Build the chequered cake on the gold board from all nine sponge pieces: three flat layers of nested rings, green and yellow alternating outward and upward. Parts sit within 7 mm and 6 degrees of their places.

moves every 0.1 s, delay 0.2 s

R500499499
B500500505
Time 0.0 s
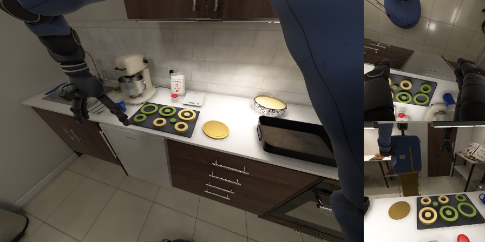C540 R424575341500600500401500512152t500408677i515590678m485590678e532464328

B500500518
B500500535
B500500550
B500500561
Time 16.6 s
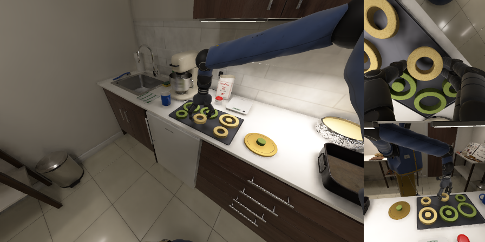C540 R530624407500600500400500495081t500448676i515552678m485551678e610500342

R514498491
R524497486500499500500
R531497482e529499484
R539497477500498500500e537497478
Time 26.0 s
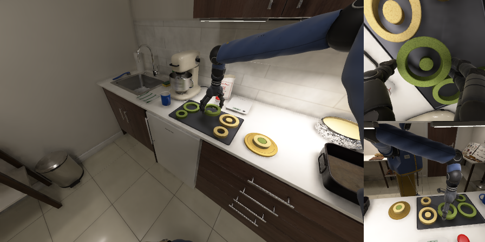C540 R555624429500600501405500469125t500424677i515572678m485571678e614502341

R533496459e541495474
R535496457499501500500e542495471
R535496456499501500500e541497469
R535497456e541500468
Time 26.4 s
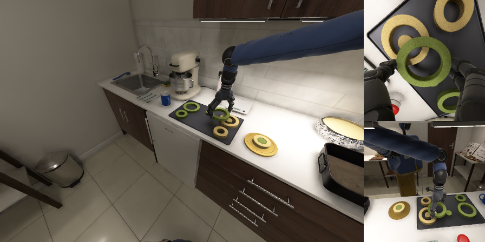C540 R568623413500600501405500470125t500424677i515572678m485571678e631499330

R535497456499501500500e540500466
R535496457e538500465
R535497456499501500500e537503464
R535497456e537505462
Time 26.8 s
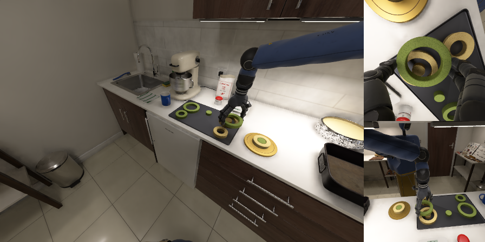C540 R583622395500600501404500471125t500424677i515572678m485571678e648498315

R535498456499501499500e535506461
R535499456499502499500e534508460
R534500458e533510459
R530500463499501500500e528510462
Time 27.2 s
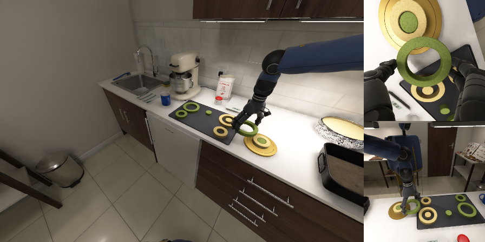C540 R598622377500600501404500473125t500424677i515572678m485571678e663500297

R525501469
R518500477
R512500484499501499500
R505500492
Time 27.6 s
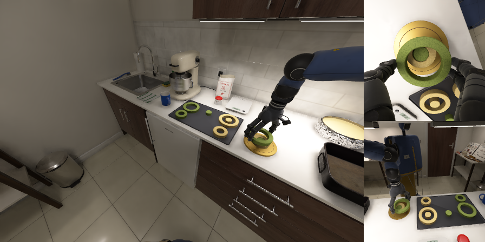C540 R609622365499600501403500474125t500424677i515572678m485571678e673504283

hold
hold
R499498499
hold
